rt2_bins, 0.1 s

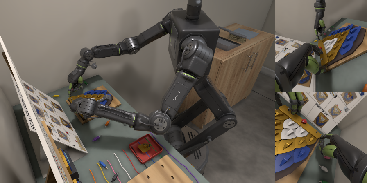R 641 13 34, 0 0 -100, 77 64 0, 0, tips 33 78 94, 32 111 121, 5 40 64, -10 37 59, -22 38 55. L 570 219 47, 15 -21 -97, -58 77 -26, 46, tips 15 -20 124, 23 -81 125, 6 -80 125, -10 -40 66, -21 -39 60. Base. Camera 293 935 753, 0 -78 -63, -100 2 -2

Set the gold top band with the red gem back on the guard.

0 129 127 129 128 128 128 255 128 128 128 127 128 128 128 128 128 128 128 128 128 128 128 127 129 128 128 128 128 124 128 131 128 128 128 128 128 128 128 128 128 128 128 128 128 128 128 128
